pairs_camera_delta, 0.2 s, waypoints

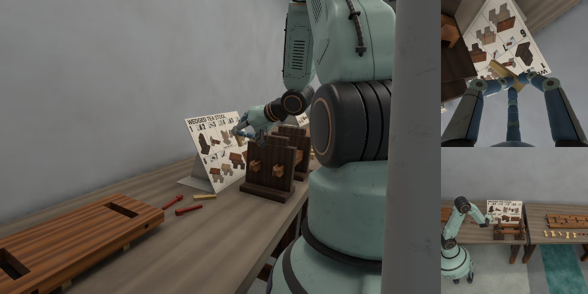R 63 -56 866, -59 30 75, -65 -73 -22, 13, tips 0 -10 143, 16 6 145, -16 5 145. Base. Camera 399, 4 -97 -25

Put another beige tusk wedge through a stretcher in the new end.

position x=+34 y=+26 z=+15 rotation rx=+3.0 ry=-4.6 rz=+4.3 grip=-13 thumb thumb_x=+0 thumb_y=+0 thumb_z=+0 index index_x=-10 index_y=-2 index_z=-4 middle middle_x=+10 middle_y=-1 middle_z=-4 | base forward=+0 left=+0 turn_left=+0.0
